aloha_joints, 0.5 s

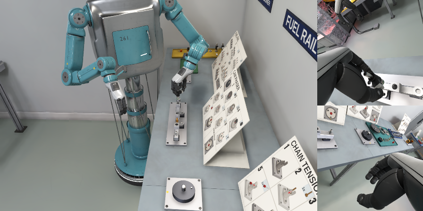R joints 10 23 -28 127 5 -92 35, 399 -170 1024, 0 0 -100, 100 0 0, 37, tips 15 21 124, 21 73 125, 4 73 125. L joints 22 34 -29 111 63 -83 -35, 371 149 1012, -5 4 -100, -24 97 6, 20, tips 16 -21 124, 16 -68 125, 7 -45 63. Torso joints 472. Base. Camera 1339 -329 1704, -76 28 -58, 38 92 -6
[0.389, 0.585, -0.506, 1.945, 1.099, -1.454, -0.608, 0.21, 0.016, -0.021, 0.124, 0.016, -0.068, 0.125, 0.007, -0.045, 0.063, 0.183, 0.400, -0.484, 2.225, 0.086, -1.599, 0.617, 0.38, 0.015, 0.021, 0.124, 0.021, 0.073, 0.125, 0.004, 0.073, 0.125, 0.472, 0.000, 0.000, 0.000]

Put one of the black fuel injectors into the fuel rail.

[0.496, 0.569, -0.601, 1.790, 1.261, -1.554, -0.972, 0.05, 0.018, -0.039, 0.120, 0.018, -0.050, 0.120, 0.007, -0.045, 0.063, 0.183, 0.400, -0.484, 2.225, 0.086, -1.599, 0.617, 0.38, 0.016, 0.021, 0.124, 0.021, 0.073, 0.125, 0.004, 0.073, 0.125, 0.472, 0.000, 0.000, 0.000]
